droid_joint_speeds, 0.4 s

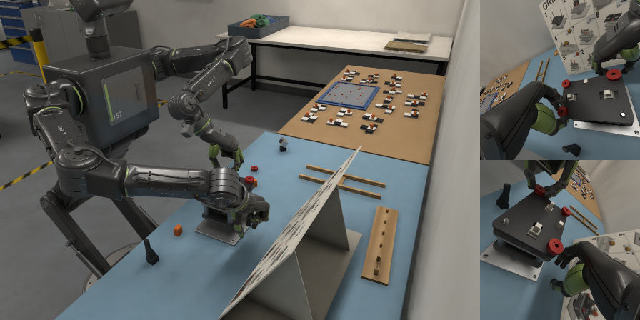R joints 81 29 -89 60 117 -63 -62, 581 -116 58, 0 0 -100, 11 99 0, 29, tips 15 25 125, 24 69 126, 6 69 126, -10 40 66, -21 39 60. L joints 104 8 -105 105 70 -97 127, 452 -1 132, 0 1 -100, -86 -51 -1, 17, tips 16 -32 124, 24 -64 125, 6 -64 124, -10 -40 61, -21 -39 55. Torso joints 376. Base. Camera 930 -748 673, -43 75 -50, 87 49 -2

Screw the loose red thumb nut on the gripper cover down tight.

[0.01, 0.00, 0.00, 0.01, 0.00, 0.00, 0.00, 0.69, 0.000, 0.000, 0.000, 0.000, 0.000, 0.000, 0.000, 0.000, 0.000, 0.000, 0.000, 0.000, 0.000, 0.000, 0.000, 0.08, 0.59, -0.11, 0.45, -0.43, 1.12, -1.52, 0.97, -0.001, 0.011, 0.005, 0.002, -0.004, 0.001, 0.000, -0.004, 0.003, 0.000, -0.002, -0.006, -0.001, -0.003, -0.008, -0.003, 0.000, 0.000, 0.000]
